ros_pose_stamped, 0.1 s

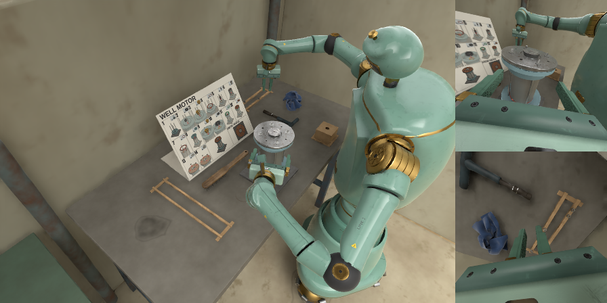R 498 -441 113, -1 0 -100, 98 20 -1, 20. L 407 119 199, -3 -99 -14, -100 3 0, 108. Base. Camera 374 871 952, 18 -69 -70, -97 -24 -1
right_pose: {position: {x: 0.4983, y: -0.4412, z: 0.1126}, orientation: {x: -0.632, y: -0.775, z: 0.003, w: 0.003}}
right_gripper: {position: 0.0202}
left_pose: {position: {x: 0.4069, y: 0.1191, z: 0.1995}, orientation: {x: 0.523, y: -0.543, z: 0.457, w: 0.471}}
left_gripper: {position: 0.1083}
base: {forward: 0.0000, left: 0.0000, turn_left: 0.000}

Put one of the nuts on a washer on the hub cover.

right_pose: {position: {x: 0.5237, y: -0.4704, z: 0.0801}, orientation: {x: -0.615, y: -0.789, z: 0.003, w: -0.001}}
left_pose: {position: {x: 0.4072, y: 0.1194, z: 0.1995}, orientation: {x: 0.523, y: -0.543, z: 0.457, w: 0.472}}
base: {forward: -0.0001, left: 0.0000, turn_left: 0.000}
